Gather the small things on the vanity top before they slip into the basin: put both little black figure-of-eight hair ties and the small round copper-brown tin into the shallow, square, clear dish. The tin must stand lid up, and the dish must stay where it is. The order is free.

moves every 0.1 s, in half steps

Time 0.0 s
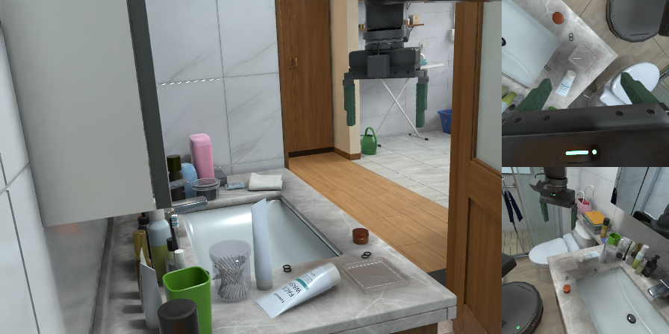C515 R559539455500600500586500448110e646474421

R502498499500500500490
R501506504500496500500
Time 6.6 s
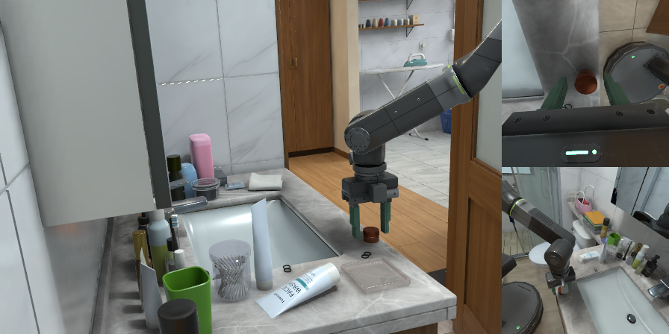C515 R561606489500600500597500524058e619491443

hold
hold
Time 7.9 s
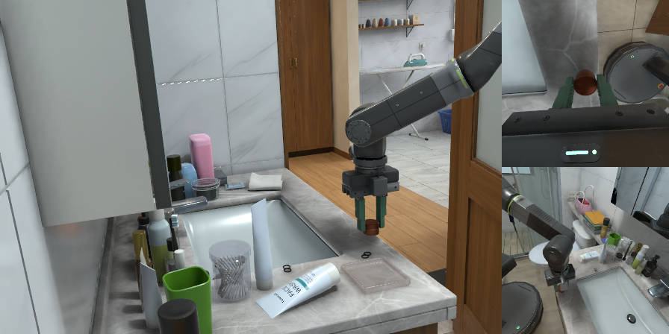C515 R561601489500600500597500524034e621490442

R500480500
hold
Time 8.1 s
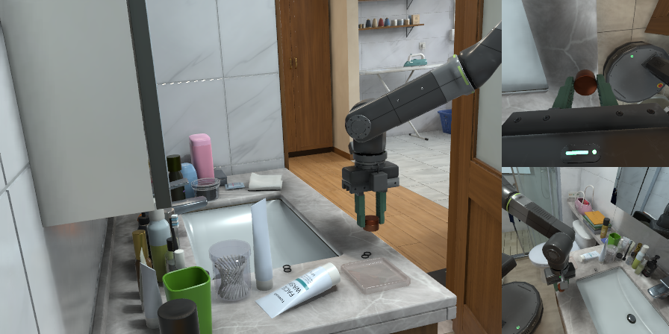C515 R561599489500600500597500524034e622489442

R501498498
hold
R501498496
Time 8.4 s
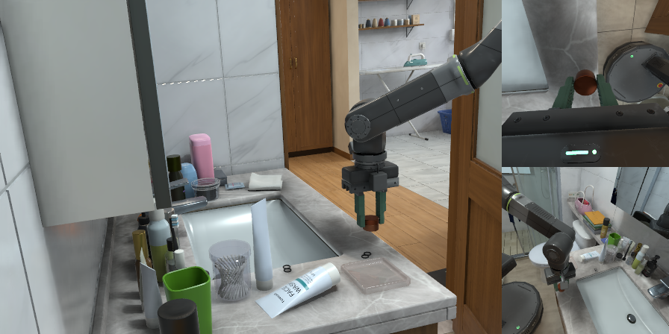C515 R561599489500600500597500524034e622489442

R500496485
R496494470
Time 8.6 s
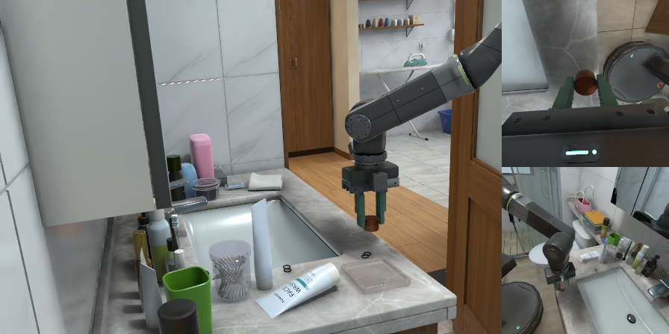C515 R561599488500600500597500524034e622489441

R491492442
R488494418
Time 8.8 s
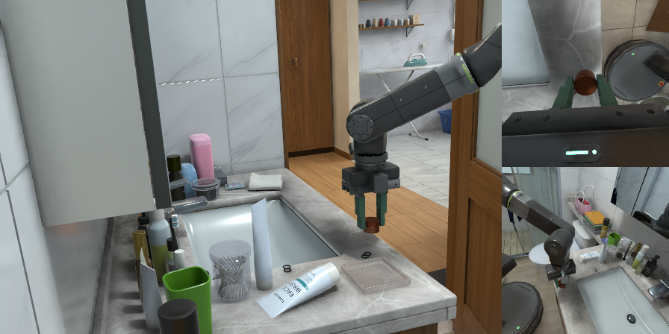C515 R560599483500600500597500524034e623488438

R486498403
R486500401
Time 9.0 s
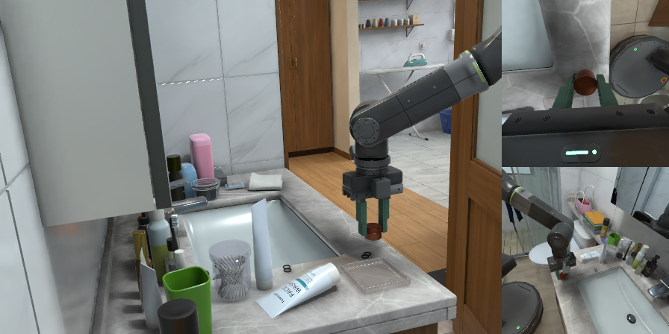C515 R559598475500600500597500524034e623486433

R485498404
R487498411
